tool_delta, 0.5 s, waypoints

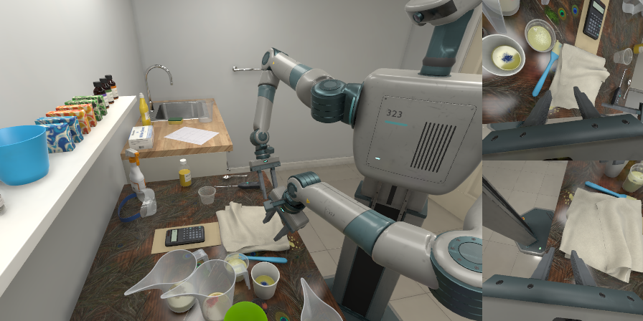R 129 648 906, 19 88 -44, -96 8 -25, 42. L 103 591 635, -22 90 38, -49 -44 75, 57. Camera 1508, 0 46 89, 100 0 0

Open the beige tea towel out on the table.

R511499549496499496500 L499500500
